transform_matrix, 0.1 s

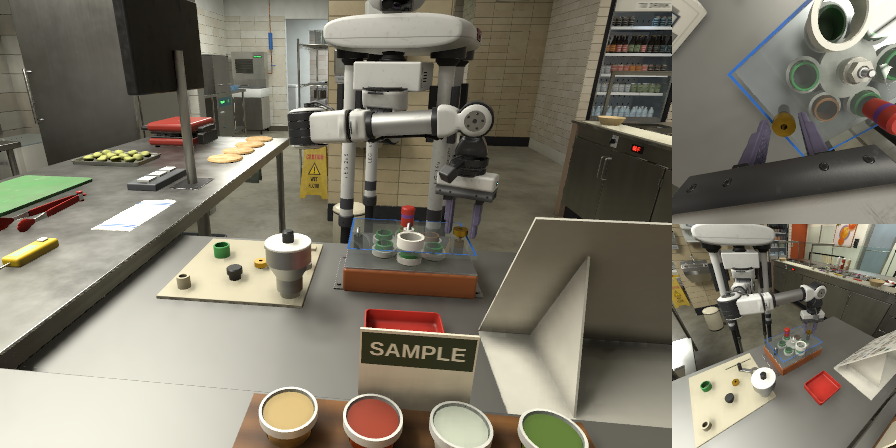R 614 282 107, 0 -1 -100, -14 -99 0, 40. Base. Camera 1449 338 418, -87 -35 -36, -38 93 1
matrix: 0.990 -0.139 0.003 0.614 -0.139 -0.990 -0.005 0.282 0.003 0.005 -1.000 0.107; gripper: 0.040
base: 0.000 0.000 0.000

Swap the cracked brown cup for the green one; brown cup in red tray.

matrix: 0.782 -0.623 0.000 0.615 -0.623 -0.782 0.003 0.282 -0.002 -0.002 -1.000 0.107
